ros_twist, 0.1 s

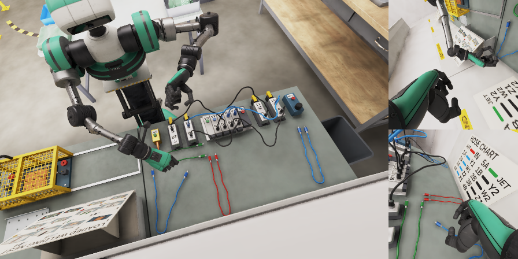R 607 104 188, -5 9 -99, 67 75 4, 11, tips 18 28 106, 18 65 108, 7 43 74, -10 40 66, -21 39 59. L 526 233 434, 97 0 -26, 0 100 0, 11, tips 17 -28 106, 17 -66 108, 6 -43 74, -10 -40 65, -21 -40 59. Base. Camera 908 199 992, -45 7 -89, 33 94 -9

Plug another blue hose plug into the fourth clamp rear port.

right_twist: {linear: {x: 0.015, y: 0.046, z: -0.005}, angular: {x: -0.03, y: 0.15, z: 0.03}}
right_gripper: {position: 0.011}
right_thumb: {thumb_x: 0.000, thumb_y: 0.000, thumb_z: 0.000}
right_index: {index_x: 0.000, index_y: 0.000, index_z: 0.000}
right_middle: {middle_x: 0.000, middle_y: 0.000, middle_z: 0.000}
right_ring: {ring_x: 0.000, ring_y: 0.000, ring_z: 0.000}
right_little: {little_x: 0.000, little_y: 0.000, little_z: 0.000}
left_twist: {linear: {x: 0.000, y: 0.000, z: 0.000}, angular: {x: 0.00, y: 0.00, z: 0.00}}
left_gripper: {position: 0.012}
left_thumb: {thumb_x: 0.000, thumb_y: 0.000, thumb_z: 0.000}
left_index: {index_x: 0.000, index_y: 0.000, index_z: 0.000}
left_middle: {middle_x: 0.000, middle_y: 0.000, middle_z: 0.000}
left_ring: {ring_x: 0.000, ring_y: 0.000, ring_z: 0.000}
left_little: {little_x: 0.000, little_y: 0.000, little_z: 0.000}
cmd_vel: {linear: {x: 0.000, y: 0.000}, angular: {z: 0.00}}
